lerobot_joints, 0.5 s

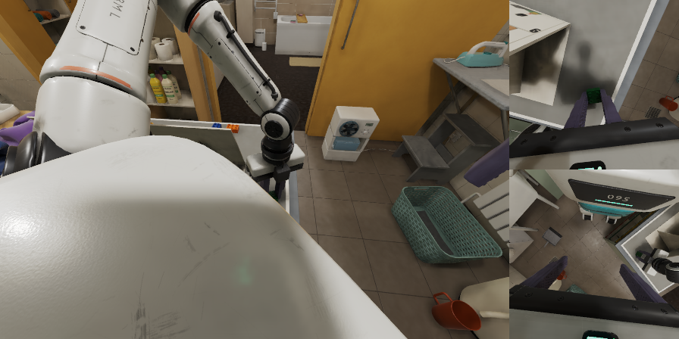R joints 121 14 -66 94 -54 115 -85, 303 -31 392, 0 0 -100, 1 100 0, 128. L joints -42 133 18 131 96 -46 -43, 329 279 31, 0 0 -100, 97 -25 0, 30. Torso joints 403. Base. Head 54 49. Camera 115 64 490, 38 54 -75, 81 -58 0
{"right_j1.pos": 120.8, "right_j2.pos": 14.1, "right_j3.pos": -66.1, "right_j4.pos": 93.6, "right_j5.pos": -54.4, "right_j6.pos": 115.2, "right_j7.pos": -85.2, "right_grip.pos": 100, "left_j1.pos": -42.2, "left_j2.pos": 133.1, "left_j3.pos": 17.8, "left_j4.pos": 131.3, "left_j5.pos": 95.5, "left_j6.pos": -46.2, "left_j7.pos": -42.9, "left_grip.pos": 24, "t1.pos": 403.3, "forward.pos": 0.0, "left.pos": 0.0, "turn_left.pos": 0.0, "pan.pos": 54.5, "tilt.pos": 48.7}

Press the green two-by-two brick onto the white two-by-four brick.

{"right_j1.pos": 120.8, "right_j2.pos": 14.1, "right_j3.pos": -66.1, "right_j4.pos": 93.6, "right_j5.pos": -54.4, "right_j6.pos": 115.2, "right_j7.pos": -85.2, "right_grip.pos": 100, "left_j1.pos": -38.6, "left_j2.pos": 132.7, "left_j3.pos": 19.5, "left_j4.pos": 130.8, "left_j5.pos": 100.9, "left_j6.pos": -49.6, "left_j7.pos": -46.1, "left_grip.pos": 0, "t1.pos": 403.3, "forward.pos": 0.0, "left.pos": 0.0, "turn_left.pos": 0.0, "pan.pos": 54.3, "tilt.pos": 48.7}
